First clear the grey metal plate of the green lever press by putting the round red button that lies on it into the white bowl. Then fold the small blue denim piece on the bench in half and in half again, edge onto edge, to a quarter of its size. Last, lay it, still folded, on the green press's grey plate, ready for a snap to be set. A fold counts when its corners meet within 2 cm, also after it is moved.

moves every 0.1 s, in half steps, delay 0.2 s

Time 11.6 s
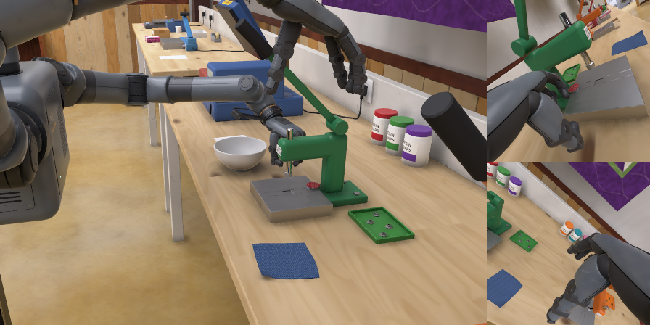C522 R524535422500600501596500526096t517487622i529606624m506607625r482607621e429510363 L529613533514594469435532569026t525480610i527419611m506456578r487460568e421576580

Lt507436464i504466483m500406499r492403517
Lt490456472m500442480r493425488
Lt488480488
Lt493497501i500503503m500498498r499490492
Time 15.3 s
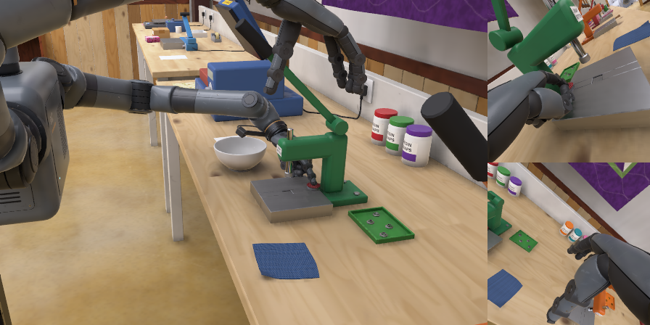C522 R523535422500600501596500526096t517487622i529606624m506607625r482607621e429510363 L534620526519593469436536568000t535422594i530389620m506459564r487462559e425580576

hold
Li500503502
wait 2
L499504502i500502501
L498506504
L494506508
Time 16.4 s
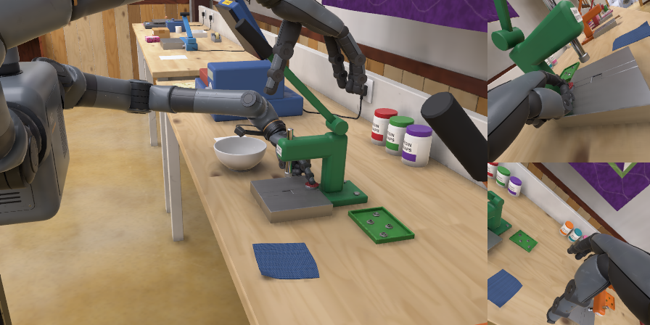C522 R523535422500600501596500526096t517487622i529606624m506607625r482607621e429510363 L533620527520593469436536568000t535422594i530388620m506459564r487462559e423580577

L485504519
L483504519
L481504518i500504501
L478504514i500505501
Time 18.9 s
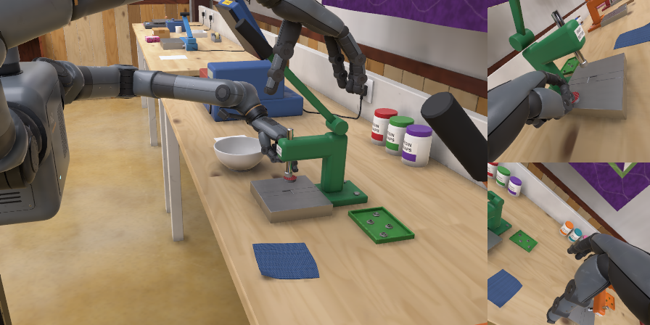C522 R524535422500600500596500526096t517487622i529606624m506607625r482607621e429510363 L521613533511597478421522557000t535422594i530390620m506459564r487462559e412571586

L499480487509480515500
L500484489508482512500
L500488491505486509500
L499490493502490505500
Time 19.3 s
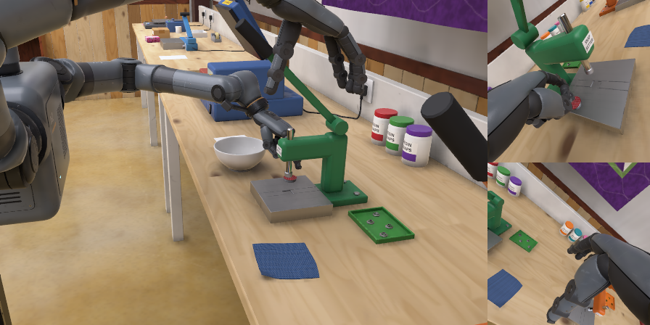C522 R524535422500600500596500526096t517487622i529606624m506607625r482607621e429510363 L520609530503599485411510544000t535422594i530390620m506459564r487462559e415566585

hold
hold
hold
Lt500502502
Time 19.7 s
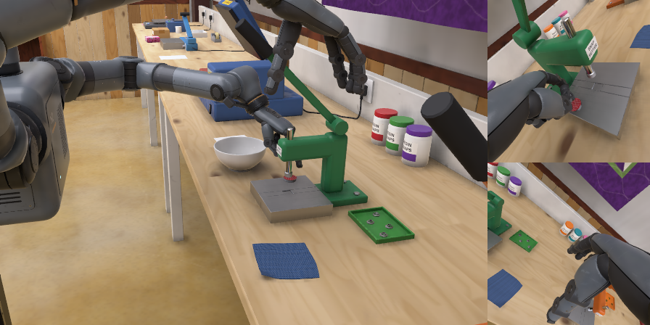C522 R524535422500600501596500527096t517487622i529606624m506607625r482607621e429510363 L520607529501599487408506539000t535422594i530390620m506459564r487462559e417565585

Lt499514515i500501501m500500502r500500501
Lt494541529i499503502m500499505r500499502
Lt489568528i500504503m500500506r500499504
Lt486568516i500504503m500498508r500498506
Lt487555501m500497506r500498506
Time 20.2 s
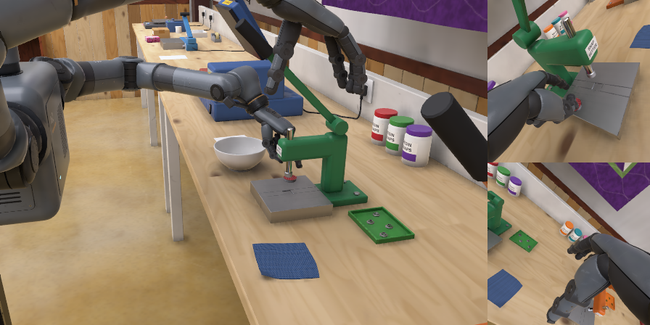C522 R524535422500600501596500527096t517487622i529606624m506607625r482607621e429510363 L520607529501599487408506539004t533446616i529391622m506459567r487462561e417565585

Lt491530495
hold
hold
hold
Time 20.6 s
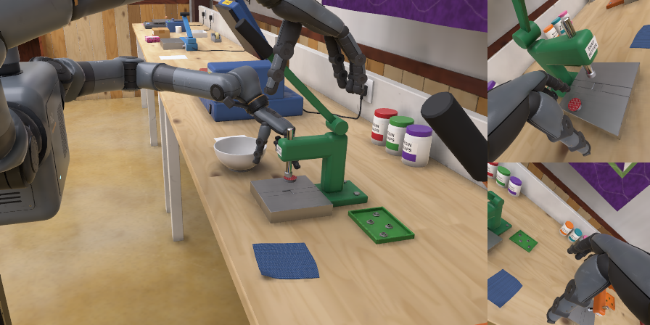C522 R524535422500600501596500527096t517487622i529606624m506607625r482607621e429510363 L520607529501599487408506539067t518510623i529396624m506456574r487460567e417565585

L503502497501494503500t500489502i500505501e505492498
L504502495501488503500t500484501i499510501
L507502494499484502500t500483496i499510500
L507506494499482502500t500487491i499508499
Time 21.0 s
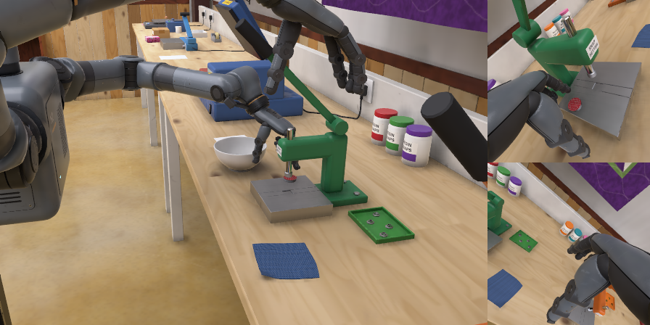C522 R523535422500600500596500527096t517487622i529606624m506607625r482607621e429510363 L521608529500599487407505536062t517507623i528401626m506456575r487460567e417564584

L508506493499478502500t500487485i499507493
L510504493499476502500i499511487
L510504493501476503500t500496494i499511485
L510506492501476503500t500499500i500506496
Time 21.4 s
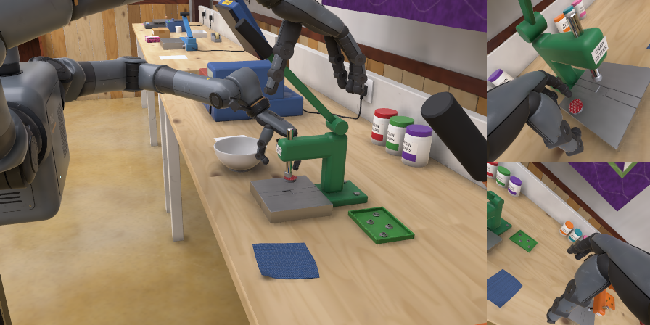C522 R524535422500600500596500526096t517487622i529606624m506607625r482607621e429510363 L522609527501599486402504522036t517487612i527414622m506456575r487460567e419565584

L510506492499476502500t501490498i500508501m500500498r500500498
L511506494499476502500t500499499i500502497m500500501r500500499
L511508494501476503500t501494498i500507494m500500499r500500499
L512508492501478503500t500504500i501495498m500500501r500500501
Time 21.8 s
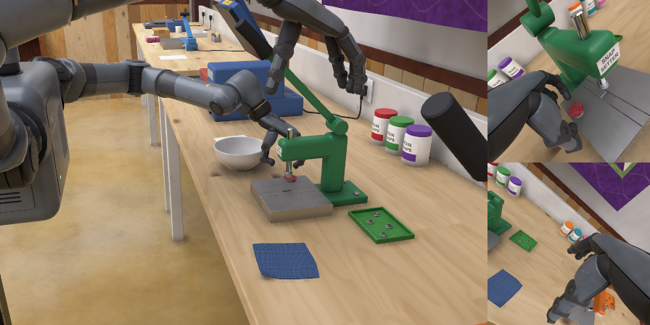C522 R524535422500600501596500526096t517487622i529606624m506607625r482607621e429510363 L525610526501599486400502504024t518480608i526425614m506456574r487460566e422567582

L511508490499480502500t500501500i500500499
L511508490500482500500t499504500i500497499
L510508493500484500500i500499499
L509508495499486502500
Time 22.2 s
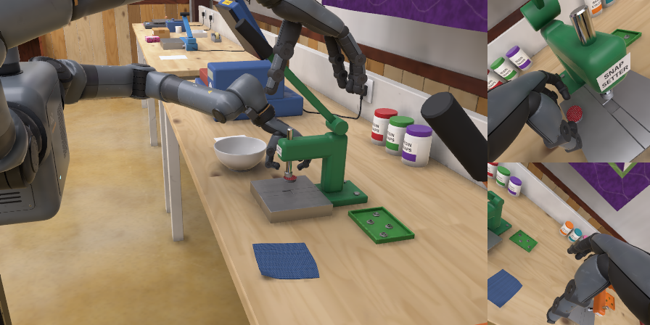C522 R524535422500600500596500526096t517487622i529606624m506607625r482607621e429510363 L527612524502599486401500488025t518482608i527425610m506456574r487460567e425569579

L507506494499490502500t500501500
L505504494502492501500
L503502497
L500500500500498500500
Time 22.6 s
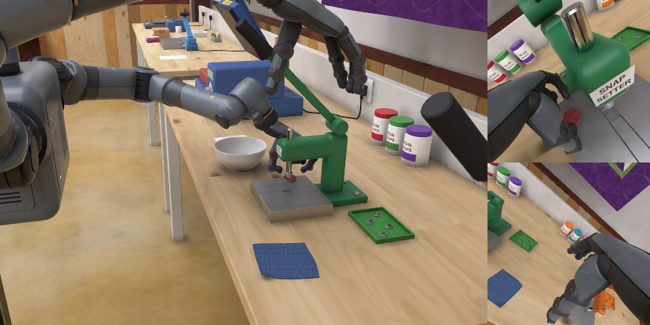C522 R524535422500600500596500526096t517487622i529606624m506607625r482607621e429510363 L529613523502599486402499479028t517484608i527423609m506456575r487460567e428571576

L500500500
hold
L500500500
L498504504
L498508505
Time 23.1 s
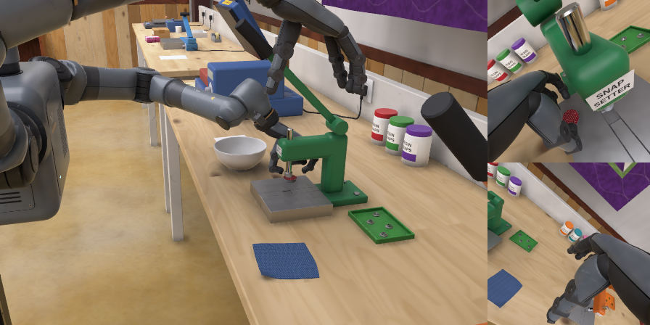C522 R524535422500600500596500527096t517487622i529606624m506607625r482607621e429510363 L530613523502599486403499477028t517484608i527423609m506456575r487460567e429571576

L498510505
L498508505
L498510505
L498510504e496494505
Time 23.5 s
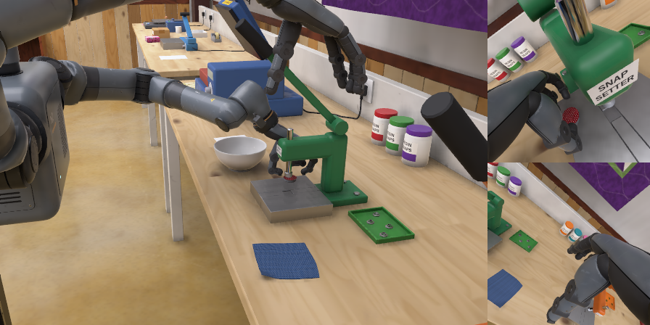C522 R524535422500600501596500527096t517487622i529606624m506607625r482607621e429510363 L529615524502599486403499477028t517484608i527423609m506456575r487460567e428572576

L498510504e499496502
L499508502
L500510500
L500510500
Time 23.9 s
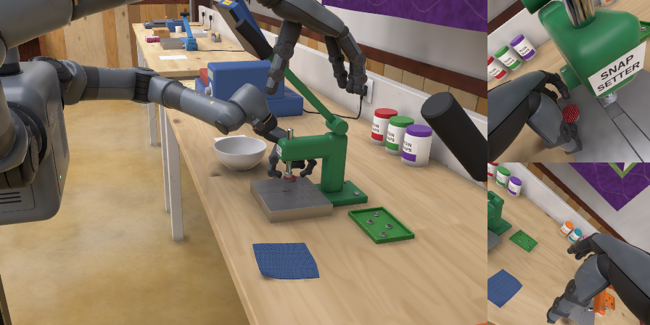C522 R524535422500600501596500527096t517487622i529606624m506607625r482607621e429510363 L529617525502599486403499477028t517484608i527423609m506456575r487460567e428571577

L500510500
L500510500
L498510499
L500500500
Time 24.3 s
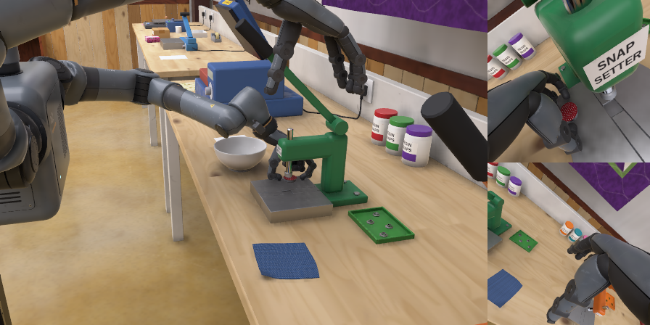C522 R524535422500600501596500527096t517487622i529606624m506607625r482607621e429510363 L529619525502599486403499477028t517484608i527423609m506456575r487460567e428573576

L500498500
hold
hold
hold
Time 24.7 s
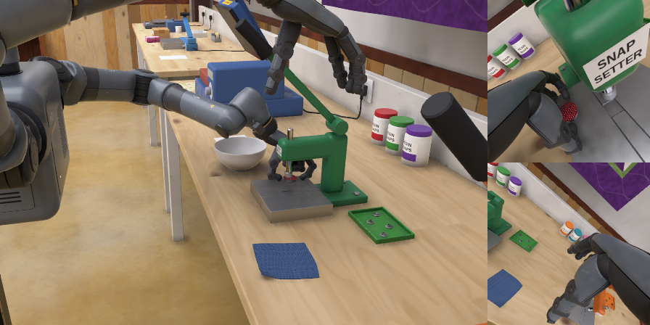C522 R524535422500600501596500527096t517487622i529606624m506607625r482607621e429510363 L529619525502599486403499477028t517484607i527423609m506456575r487460567e428573576

hold
Lt500497500i500503500
Lt500495500i499505500
L498500499
Lt500497500i499505500
Lt500498500i499505500
